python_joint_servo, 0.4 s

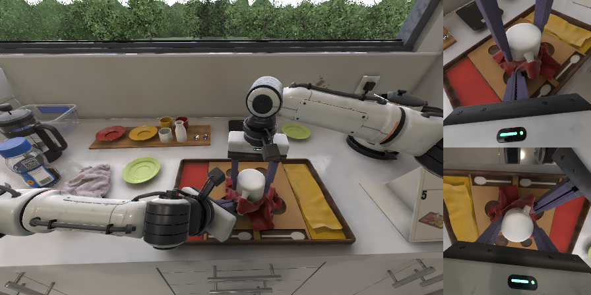R joints 88 28 -83 97 89 -96 -103, 460 -101 77, 0 0 -100, 15 99 0, 77. L joints 71 28 -92 126 31 -71 66, 429 -45 31, 54 -44 -72, -63 -78 0, 2. Torso joints 334. Base. Head -3 39. Camera 154 -4 465, 78 -4 -63, -5 -100 0
right.servo_j([1.544, 0.496, -1.453, 1.692, 1.558, -1.676, -1.792])
right.gripper.move(0.077)
left.servo_j([1.242, 0.482, -1.597, 2.204, 0.550, -1.234, 1.153])
left.gripper.move(0.002)
torso.move(0.334)
base.move(0.000, 0.000, 0.000)
head.move(-0.053, 0.680)

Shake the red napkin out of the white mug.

right.servo_j([1.524, 0.526, -1.439, 1.690, 1.570, -1.654, -1.832])
right.gripper.move(0.067)
left.servo_j([1.242, 0.478, -1.598, 2.189, 0.556, -1.236, 1.150])
left.gripper.move(0.000)
